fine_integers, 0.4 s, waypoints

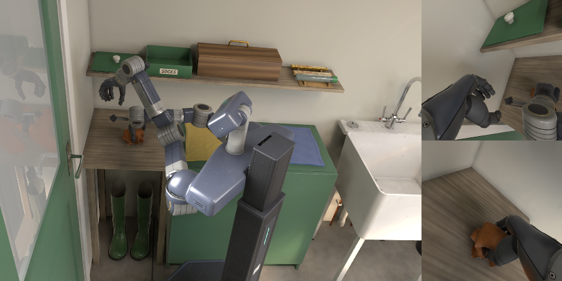R 634 -87 851, 0 0 -100, 70 -72 0, 21, tips 14 27 124, 21 63 125, 4 63 125, -12 60 122, -28 60 109. L 611 41 1131, 0 0 -100, -100 0 0, 38, tips 15 -20 124, 21 -73 125, 4 -73 125, -13 -74 122, -28 -75 109. Base. Camera -534 1057 2098, 43 -67 -60, -79 -61 12
63375,-8716,85132,-29098,-11773,56,2121,1444,2692,12398,2112,6302,12511,369,6325,12496,-1247,5955,12238,-2775,6027,10931,61063,4108,113128,-22188,22193,37,3803,1520,-2005,12425,2085,-7304,12497,386,-7311,12515,-1251,-7380,12162,-2768,-7526,10905,0,0,0

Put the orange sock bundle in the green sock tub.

63209,-8711,85986,-29103,-11767,48,646,1543,3489,12239,2092,5869,12396,371,6129,12400,-1225,5850,12172,-2763,6026,10930,60770,4326,113059,-22187,22191,45,3796,1531,-1968,12370,2071,-7337,12524,384,-7369,12484,-1248,-7383,12159,-2785,-7458,10933,13,-6,4
